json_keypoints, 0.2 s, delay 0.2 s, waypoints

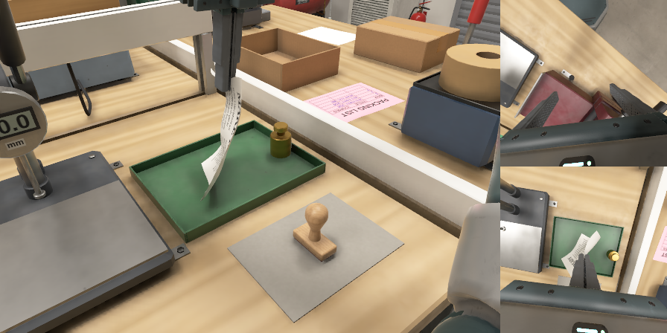R 356 -668 184, 13 -3 -99, -68 -73 -7, 2. L 677 -79 245, 0 0 -100, 0 100 0, 128. Camera 214 -121 409, 16 -81 -57, -98 -17 -3
{"right": {"points": [340.5, -664.1, 302.7, 363.2, -659.8, 184.4, 348.3, -675.5, 183.0]}, "left": {"points": [677.8, -79.0, 365.0, 677.3, -4.8, 245.0, 677.4, -152.8, 244.9]}}

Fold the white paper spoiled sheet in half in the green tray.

{"right": {"points": [251.7, -752.5, 214.6, 305.1, -717.5, 112.1, 290.2, -735.2, 101.5]}, "left": {"points": [678.0, -79.4, 365.1, 677.8, -5.3, 245.1, 677.8, -153.3, 245.0]}}
